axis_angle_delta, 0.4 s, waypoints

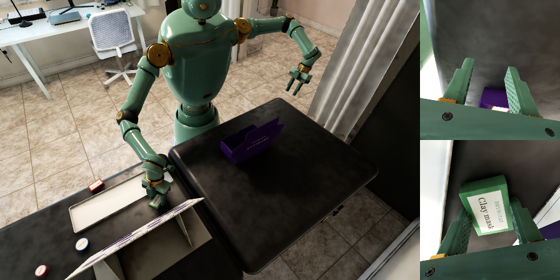R 550 -510 685, 11 -18 -98, 86 52 0, 47. L 432 385 819, 0 -37 -93, 100 -1 0, 40. Base. Camera 1068 -556 1578, -57 35 -74, 54 84 -2

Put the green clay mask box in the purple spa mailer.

right position: 0.0 0.0 5.0; rotation: 0.44 -0.07 -0.90 0.5; gripper: 3.7
left position: 0.0 -0.1 0.1; rotation: 0.72 0.15 0.68 0.1
base: 0.0 0.0 0.0
